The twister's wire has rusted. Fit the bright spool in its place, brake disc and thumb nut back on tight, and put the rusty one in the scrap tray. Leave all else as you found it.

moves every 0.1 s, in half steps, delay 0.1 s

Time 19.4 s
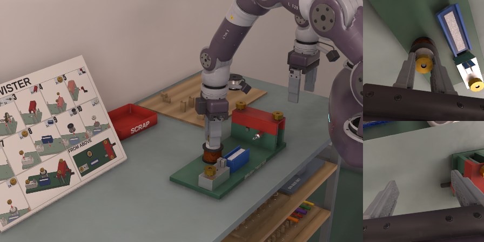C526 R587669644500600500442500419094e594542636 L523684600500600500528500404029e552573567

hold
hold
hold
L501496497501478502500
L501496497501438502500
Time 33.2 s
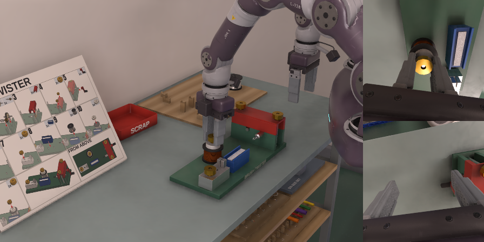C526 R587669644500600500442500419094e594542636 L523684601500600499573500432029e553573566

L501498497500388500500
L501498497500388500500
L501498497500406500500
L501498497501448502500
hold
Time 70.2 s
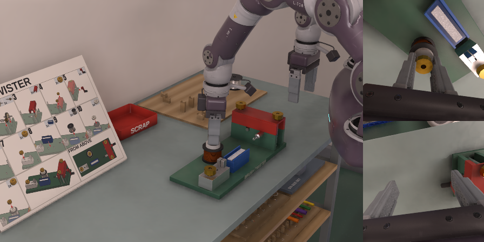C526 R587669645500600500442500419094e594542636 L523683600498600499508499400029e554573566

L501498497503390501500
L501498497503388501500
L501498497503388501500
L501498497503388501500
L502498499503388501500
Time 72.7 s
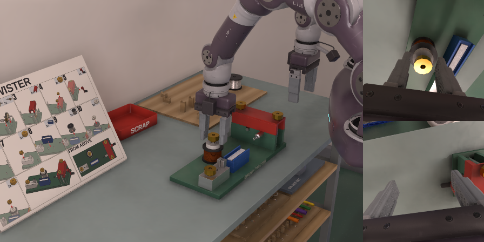C526 R587669644500600500442500419094e594542636 L523682600499600499581500442045e554573566

L502500499497618499500
L501498497500620500500
L501498497500620500500
L501498497497620499500
L502498499497620499500
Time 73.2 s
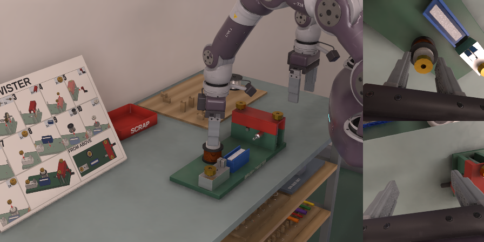C526 R587669644500600500442500419094e594542636 L523683600497600499482499402045e554573566

L502498499500620500500
L501498497500620500500
L501498497498618501500
L501498497498596501500
L502498499500550500500
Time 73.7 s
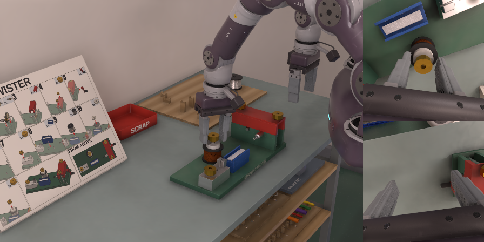C526 R587669644500600500442500419094e594542636 L523683600497600501404498473045e554572565

hold
hold
hold
hold
L501500497500500500496
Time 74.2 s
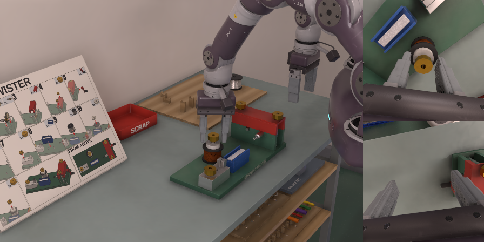C526 R587669644500600500442500419094e594542636 L523683601498600501400498495045e554572565

hold
L501498497500500500496
hold
L502498499500500500496
hold
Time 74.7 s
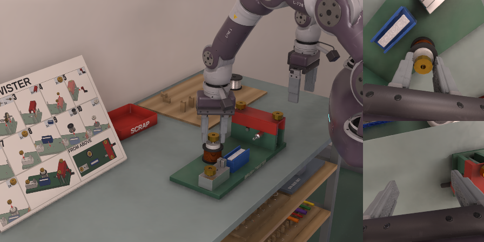C526 R587669644500600500442500419094e594542636 L523683601498600501400498495033e554573565

L501498497500500500496
hold
L501498497500500500496
hold
hold
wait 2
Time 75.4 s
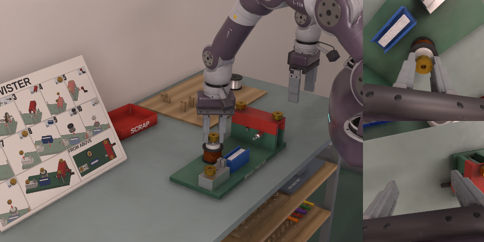C526 R587669644500600500442500419094e594542636 L523683601498600501400498495029e554573565

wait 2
L501498497500478500500
L501498497501436502500
L501498497501402502500
L501498497503390501500
L501498497503388501500
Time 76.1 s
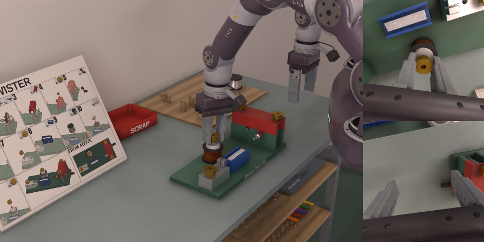C526 R587669644500600500442500419094e594542636 L523683601498600500416498446029e554573565

L501498497501388502500
L501498497500388500500
L501498497502390499500
L501498497503388501500
L501498497503386501500
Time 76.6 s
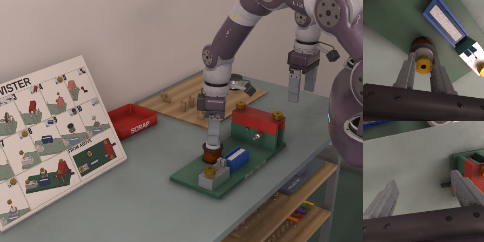C526 R587669644500600500442500419094e594542636 L523683600498600498505498400029e554573566

L501498497503388501500
L503498496501390502500
L503498496501390502500
L502498499503390501500
L502498499502388499500
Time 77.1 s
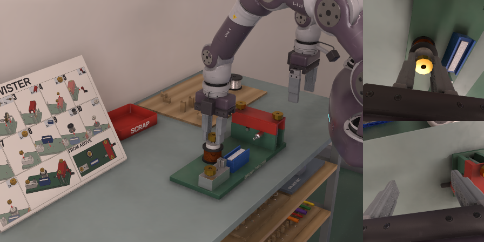C526 R587669645500600500442500419094e594542636 L523683600499600498589500454029e554573566

L501498497502408499500
L501496497501452502500
hold
hold
hold
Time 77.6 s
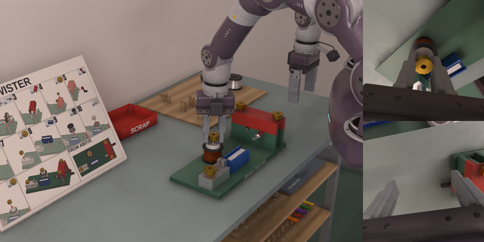C526 R587669644500600500442500419094e594542636 L523682600500600499600500505029e554573565

L501496497
hold
L501496497
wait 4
L502496499
hold
L501496497
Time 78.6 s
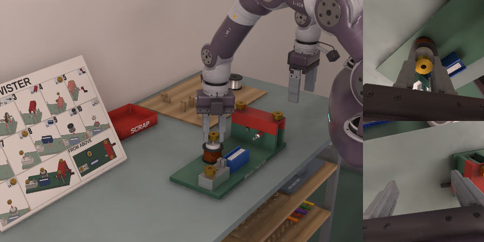C526 R587669644500600500442500419094e594542636 L523682600500600499600500505029e554573565

L501496497
L501496497
L501496497
L501496497
hold
L501496497
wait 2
